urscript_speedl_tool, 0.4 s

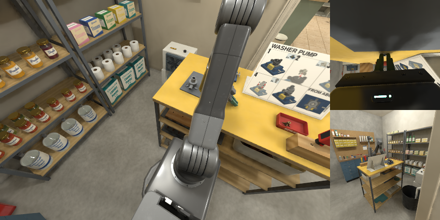R 422 598 475, 73 62 -29, 37 0 93, 8. Base. Head 29 54. Camera 1518, 0 81 58, 100 0 0

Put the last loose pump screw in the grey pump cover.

speedl(in_tool([-0.030, -0.002, -0.029, 0.01, 0.03, 0.02]), a=5)
rq_move(240)
set_base([0.000, 0.000, 0.000])
set_head([0.00, 0.00])
